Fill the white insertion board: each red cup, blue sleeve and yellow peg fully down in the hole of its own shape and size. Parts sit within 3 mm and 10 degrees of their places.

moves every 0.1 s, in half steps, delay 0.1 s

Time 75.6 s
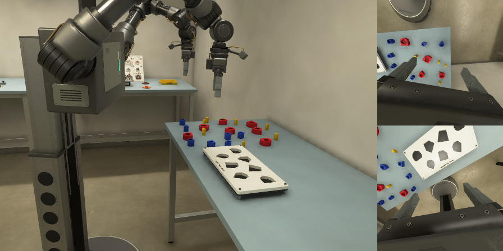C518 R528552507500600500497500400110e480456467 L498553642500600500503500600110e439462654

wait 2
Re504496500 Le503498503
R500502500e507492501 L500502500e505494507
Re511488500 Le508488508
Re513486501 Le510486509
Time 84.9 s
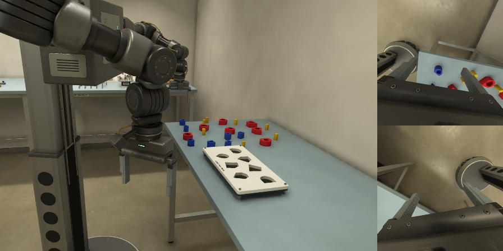C518 R480591398500600501409500540110e438495363 L489599661500600500596500526110e438500677

R499506498e497510499
Re500502500
R500500500
hold
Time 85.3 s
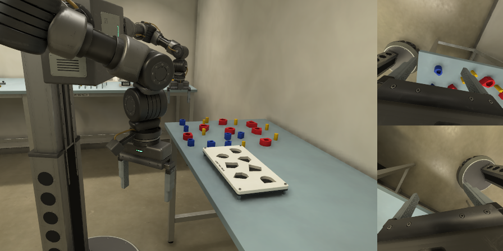C518 R480592398500600500409500541110e438496363 L489599661500600500596500526110e438500677

hold
B504500498
B514500494
B529500487
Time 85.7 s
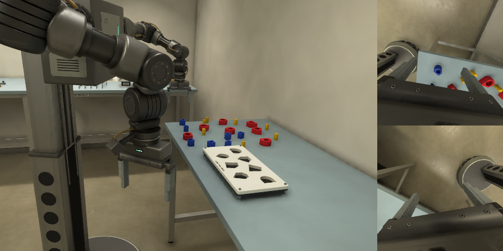C518 R480591397501600500409501542110e439496362 L491599661501600500597499526110e441500676

B543499480
B553499475
B558499474
L504500498 B558499474
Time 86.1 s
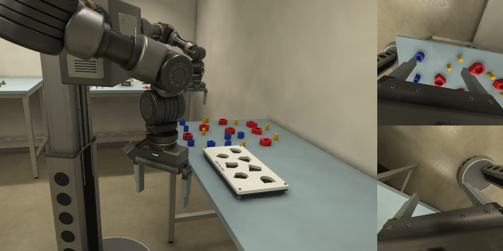C518 R494592391500600500412500548110e450496358 L522599653500600500598500519110e472500672

L497498499 B553499475
R494498500500500500500 B544499479
B532499485
L494498502 B516500493
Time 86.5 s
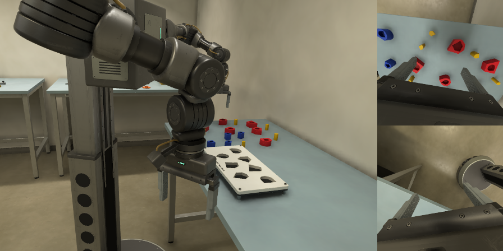C518 R505592383500600500415500553110e458496354 L550600643500600500599500513110e501500665

B505500493
B500500479
L496498500 B499500462
R498502496 B499500457
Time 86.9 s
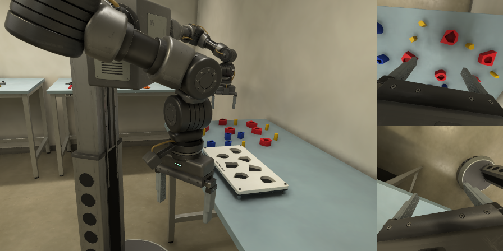C518 R499591381500600500418500557110e456496354 L555599639500600500600500509110e506500663

B500500466
R503502497 B500500483
R502496504 L498500505
hold
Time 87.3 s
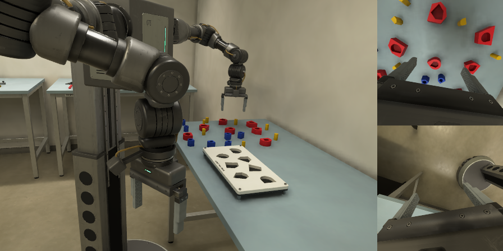C518 R489592376500600500423500563110e439496353 L566599628500600500600500501110e520500656

hold
hold
hold
hold
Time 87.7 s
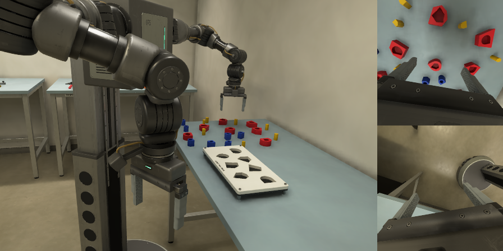C518 R489592376500600500422500563110e440496353 L565599629500600500600500501110e520500657

hold
hold
L508504508500498500462
L520508511500494500500
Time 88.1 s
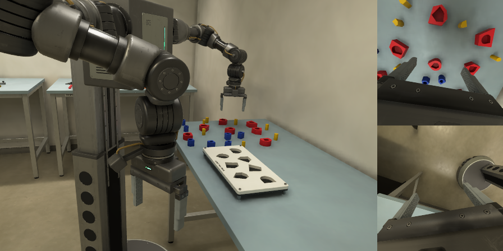C518 R489592377500600500422500563110e440496353 L566599629500600500600500501106e520500656

L537514521500488500500
L552520530500484500500
L563524541500480500500
L571526544500478500500
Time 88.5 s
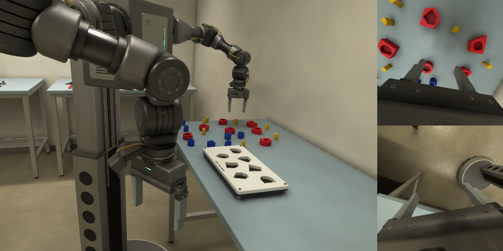C518 R489592376500600500422500563110e440496353 L576603635500600500599500512072e527501652

L574528547500476500500
L571528546502476499500
L565526542501478497500
L559524536501482497500
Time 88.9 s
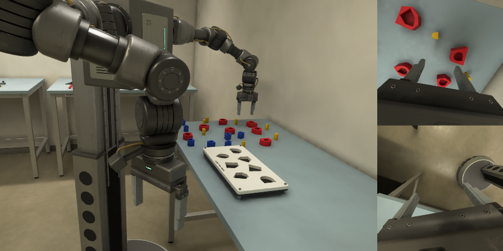C518 R489592376500600500422500563110e440496353 L590609645500600500596500529072e539505643

L550524531502484499500
L539526525502488499500
L526524515500492500500
L514518507
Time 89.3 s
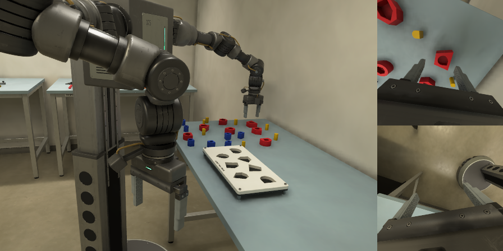C518 R489592376500600500422500563110e440496353 L598614650500600500593500537072e546511635

L506510504502498499500
L499504503
L499502503
hold
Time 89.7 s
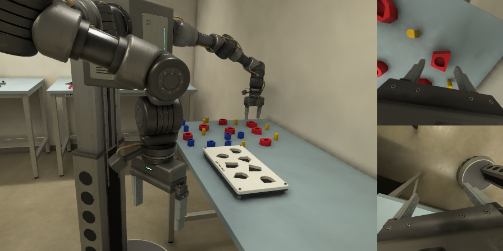C518 R489592376500600500422500563110e440496353 L599616651500600500592500538072e548514632

hold
hold
L499508498500500500488
L497518499
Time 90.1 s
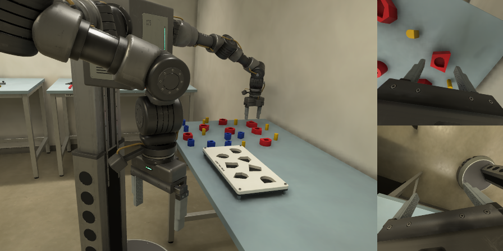C518 R489592376500600500422500563110e440496353 L599617650500600500592500538068e548515632

L497532499
L498538501
L500532500
L500520500
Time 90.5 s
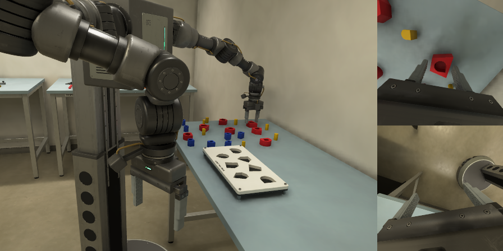C518 R489592376500600500422500563110e440496353 L599623650500600500592500538060e549520629

L500510500
hold
hold
L500500500500502500483
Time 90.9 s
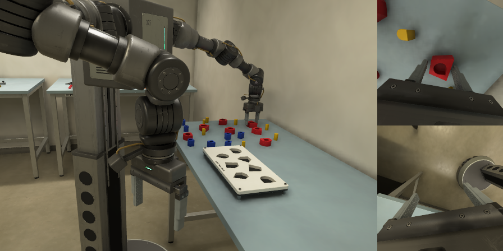C518 R489592376500600500422500563110e440496353 L599625650500600500592500538060e549522628

hold
hold
hold
hold
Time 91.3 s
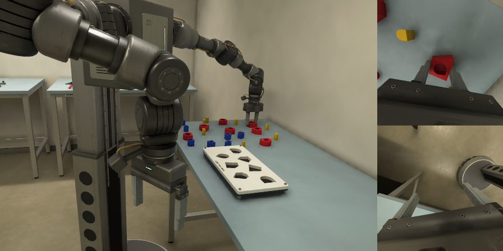C518 R489592376500600500422500563110e440496353 L599625650500600500593500537046e549522628

hold
L500498500500500500496
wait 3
L499484498
L497468493500504500500
L494452474500516500500
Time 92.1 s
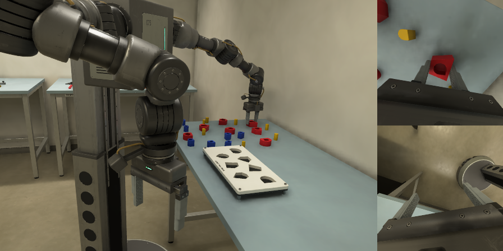C518 R489592376500600500422500563110e440496353 L599622650500600500593500536046e549518630

L489448453500534500500
L485460422500554500500
L480478400498568501500
L479490387498576501500
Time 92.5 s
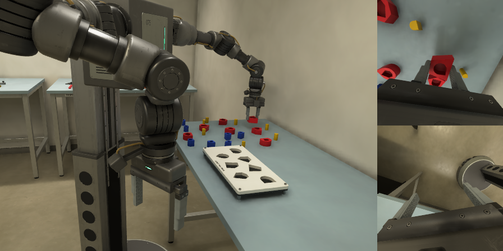C518 R489592377500600500422500563110e440496353 L597614638501600501600499508046e546510636

L477494384498580501500
L476494382500582500500
L475494383500580500500e527480471
L476494382500580500500e532486463
